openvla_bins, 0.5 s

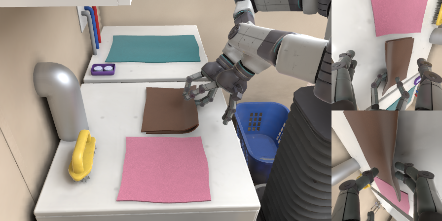R 91 -46 1008, -66 70 28, 75 61 26, 34, tips 0 -26 146, 12 25 147, -12 25 147. L 132 -8 898, -54 64 54, -84 -46 -29, 126, tips 0 75 145, 12 -74 147, -12 -73 147. Camera 631, 0 -79 -61

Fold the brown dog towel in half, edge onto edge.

127 126 125 134 127 132 70 128 128 128 128 128 128 128 128 128 125 115 111 120 197 147 255 128 128 128 128 128 128 128 128 128
